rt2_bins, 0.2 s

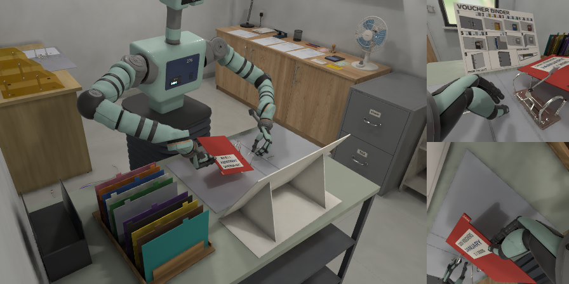R 464 -172 900, 22 94 -25, -30 -18 -94, 0, tips 14 33 104, 18 42 105, 3 43 105. L 487 69 838, -12 -70 -70, -99 17 0, 13, tips 13 -26 105, 18 -52 105, 4 -53 105. Base. Camera 1146 -902 1601, -58 62 -53, 72 70 3

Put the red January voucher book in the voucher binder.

0 128 127 133 133 127 126 255 128 128 128 129 129 128 128 128 128 128 128 128 128 128 128 211 128 128 128 128 128 128 128 128 128 128 128 128
